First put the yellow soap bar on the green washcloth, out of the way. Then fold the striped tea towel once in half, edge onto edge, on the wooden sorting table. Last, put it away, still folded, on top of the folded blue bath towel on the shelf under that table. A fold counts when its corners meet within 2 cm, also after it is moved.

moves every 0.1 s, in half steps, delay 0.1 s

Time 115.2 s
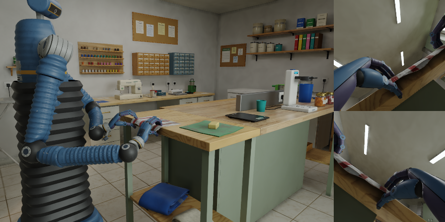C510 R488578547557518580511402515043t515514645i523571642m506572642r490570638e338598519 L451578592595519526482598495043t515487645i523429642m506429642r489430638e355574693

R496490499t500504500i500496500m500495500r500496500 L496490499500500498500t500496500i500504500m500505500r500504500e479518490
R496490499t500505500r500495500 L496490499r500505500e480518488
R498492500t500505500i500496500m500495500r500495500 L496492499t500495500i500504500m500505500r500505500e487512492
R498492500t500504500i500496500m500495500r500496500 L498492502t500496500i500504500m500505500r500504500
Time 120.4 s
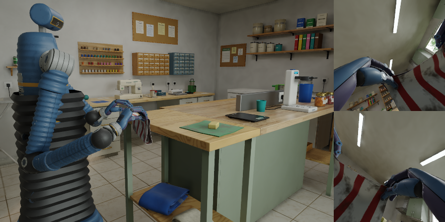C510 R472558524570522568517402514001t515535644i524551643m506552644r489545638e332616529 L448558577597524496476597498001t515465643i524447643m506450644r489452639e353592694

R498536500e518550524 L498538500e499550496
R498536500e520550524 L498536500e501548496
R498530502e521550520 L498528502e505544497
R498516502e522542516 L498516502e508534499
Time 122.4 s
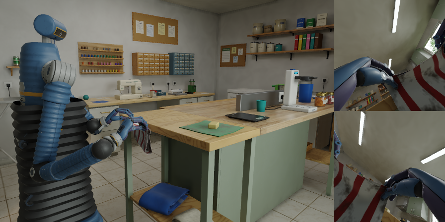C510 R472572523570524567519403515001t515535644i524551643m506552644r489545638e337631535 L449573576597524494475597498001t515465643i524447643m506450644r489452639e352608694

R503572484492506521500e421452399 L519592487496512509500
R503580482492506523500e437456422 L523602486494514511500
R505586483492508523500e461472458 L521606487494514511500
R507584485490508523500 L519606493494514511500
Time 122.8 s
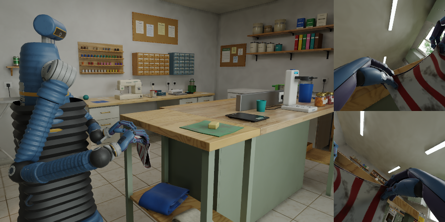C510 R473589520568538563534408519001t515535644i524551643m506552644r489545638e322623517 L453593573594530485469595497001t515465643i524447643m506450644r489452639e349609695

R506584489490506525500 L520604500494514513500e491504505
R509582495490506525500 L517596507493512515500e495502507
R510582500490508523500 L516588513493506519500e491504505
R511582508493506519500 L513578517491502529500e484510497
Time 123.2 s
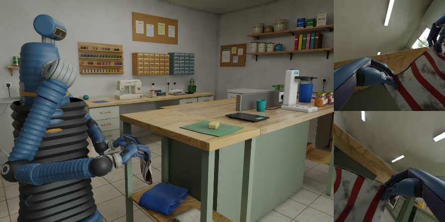C510 R475609517563554556550417523001t515535644i524551643m506552644r489545638e317620512 L457616573589538475460591496001t515465643i524447643m506450644r489452639e347610696

R512584514493502515500 L513568519490496535500e483512493
R513582521494498511500 L512564524489494537500e485510495
R514582525496496509500 L510564526489494537500e488508498
R514580533497494508500 L509560530489494537500e491504503
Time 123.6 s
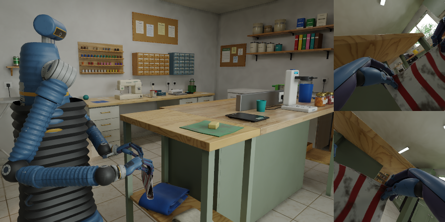C510 R477625520558561553558423525001t515535644i524551643m506552644r489545638e318620512 L460630576580555474441580489001t515465643i524447643m506450644r489452639e344612695

R518576538497494506500 L510560532487494536500e495502505
R517574542499494506500 L510562536487494536500e499498508
R517574544497496506500 L511562539490494535500e505494509
R517574544497496506500 L511562539490494535500e508490510
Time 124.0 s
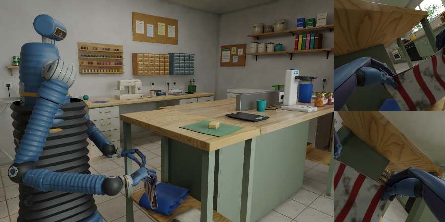C510 R481645529552565555561426529001t515535644i524551643m506552644r489545638e323623515 L462647584561573471421558479001t515465643i524447643m506450644r489452639e342613697

R515572541497496506500 L510560536490494535500e511490508
R514558533497496506500 L509548530493494529500e513490506
R508542526 L504534521494496521500
R504518513500498502500 L502516511498498512500
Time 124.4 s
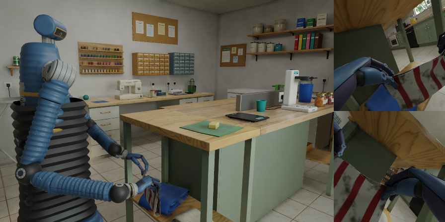C510 R484659536548568555563429532001t515535644i524551643m506552644r489545638e328626520 L463659590546583468412539473001t515464643i524447643m506450644r489452639e344611699

L499502504499500504500
R498496500
hold
hold
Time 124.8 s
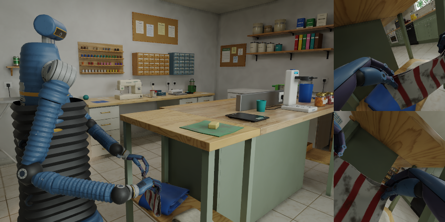C510 R485662538547568556563430533001t515535644i524551643m506552644r489545638e329627520 L463662591542585467410533471001t515464643i524447643m506450644r489452639e345610700

hold
hold
L500496498
hold
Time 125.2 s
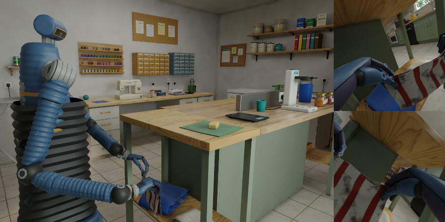C510 R485662538547568556563430533001t515535644i524551643m506552644r489545638e329627520 L463662591542585467410533472001t515464643i524447643m506450644r489452639e345610700

hold
hold
hold
hold
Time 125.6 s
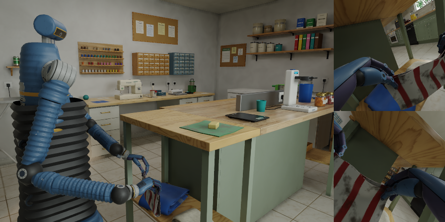C510 R485662538547568556563430533001t515535644i524551643m506552644r489545638e329627520 L464662591542585467410533472001t515464643i524447643m506450644r489452639e345610699

hold
hold
hold
hold
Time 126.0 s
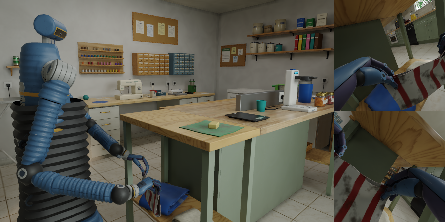C510 R485662538547568556563430533001t515535644i524551643m506552644r489545638e329627520 L464662591542585467410533472001t515464643i524447643m506450644r489452639e345610699

R499496504 L497496504
R511498520500496498500 L500498512505494497500
R524498539500490498500e534506492 L506500523507486493500
R539500564500484498500e553498453 L509502538512478492500
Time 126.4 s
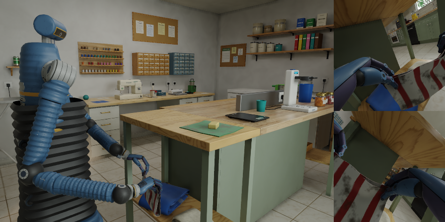C510 R487662541547568557562429534001t515535644i524551643m506552644r489545638e330627521 L464662593544585470411535470001t515464643i524447643m506450644r489452639e344611699

R551500580500480498500e574486418 L511502551516472489500
R553502589500478498500e588482414 L513504553519470487500
R553500591501476496500e596492452 L515504553519470487500
R555502593501476496500e596512509 L515504555519470487500
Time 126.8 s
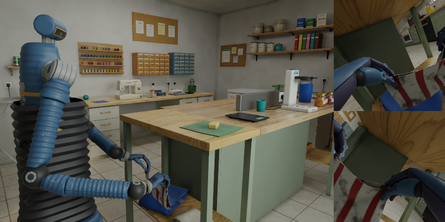C510 R497663558538567563555428542001t515535644i524551643m506552644r489545638e344625507 L468663604555583489422546458001t515464643i524447643m506450644r489452639e341614695

R557500593501478496500e597520538 L515504555519470487500
R555500593501478496500 L515504553519470487500
R555500591499476496500 L517504554519468487500e514504466
R557500591500476498500 L516504556519468487500
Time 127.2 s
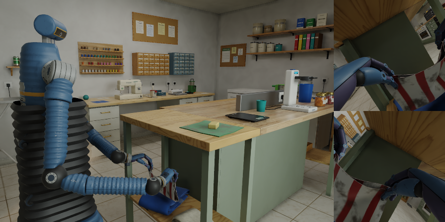C510 R509664578529566570545426550001t515535644i524551643m506552644r489545638e364628511 L471665618562578513437559449001t515465643i524447643m506450644r489452639e341616690

R557500589500478498500 L517504554519470487500
R555500591501478496500 L517506554519470487500
R555500591501478496500 L517506552519470487500
R553508589500478498500 L512516545519474487500e528496456
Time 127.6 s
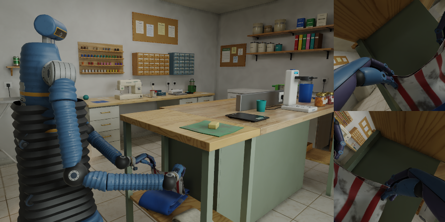C510 R520666598518565574534425557001t515535644i524551643m506552644r489545638e386628520 L476666631563568537455571445001t515465643i524447643m506450643r489452639e344617682

R547520577498478498500 L508530534515482486500e523496459
R523540541501490496500 L498548520508500489500e508500477
R497556504500502498500 L489562502500516490500e489506494
R478562476498508502500 L480566486491520494500e467520490
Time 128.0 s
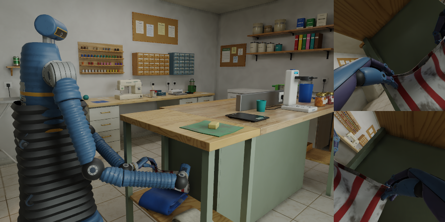C510 R528673611511564576527424560001t515535644i524551643m506552644r489545638e404626531 L477674637566559547465579449001t515465643i524447643m506450643r489452639e347616676

R474556463491508505500 L473560471484520501500e458526484
R470548454484506507500 L469550460477518504500e461522489
R466542449478506512500 L465546455474516508500e468516496
R465538447475504514500 L464544451472514509500e479510502
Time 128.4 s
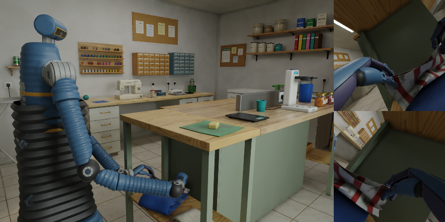C510 R522685602512570570533430564001t515535644i524551643m506552644r489545638e399627529 L472687630571564529458572444001t515465643i524447643m506450643r489452639e339621675

R465536447475504514500 L466542453472512511500e487506506
R466534449478504512500 L472532461469508513500e485506503
R468534454482502511500 L477528469469504517500e482508501
R471530458486502510500 L480522474468502519500e484506501
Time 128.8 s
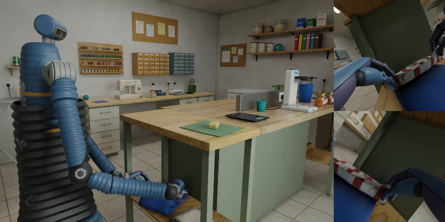C510 R515695591506582557541446573001t515535644i524551643m506552644r489545638e394625517 L465697619566574509448554434001t515465643i524447643m506450643r489452639e335623676

R474530461486502508500 L482522474470502521500e495502507
R479524470489500506500 L485518479475502516500e501500506
R485516479493498505500 L489514484480500511500e500500502
R492506490 L492508490488500508500e499500496
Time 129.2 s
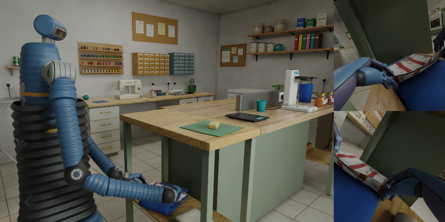C510 R510701583502587550544455577001t515535644i524551643m506553644r489544638e391624511 L462701614557582493442534426002t516465644i524448643m506448643r490452639e332624678

R493504495498500502500
R496504499
Rt503529494
hold
